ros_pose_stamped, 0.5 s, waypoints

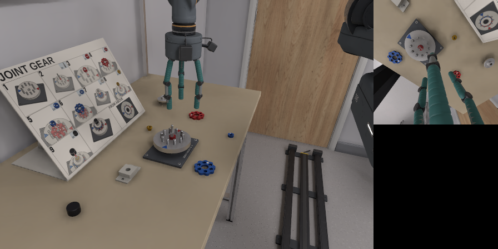R 570 -142 129, 0 1 -100, 100 -4 0, 78. Base. Camera 299 530 464, 31 -81 -50, -93 -37 2
pose: {position: {x: 0.5696, y: -0.1422, z: 0.1292}, orientation: {x: -0.722, y: -0.691, z: -0.003, w: 0.004}}
gripper: {position: 0.0778}
base: {forward: 0.0000, left: 0.0000, turn_left: 0.000}

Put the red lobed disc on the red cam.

pose: {position: {x: 0.5697, y: -0.1413, z: 0.1293}, orientation: {x: -0.722, y: -0.691, z: -0.003, w: 0.004}}
base: {forward: 0.0000, left: -0.0636, turn_left: 0.000}
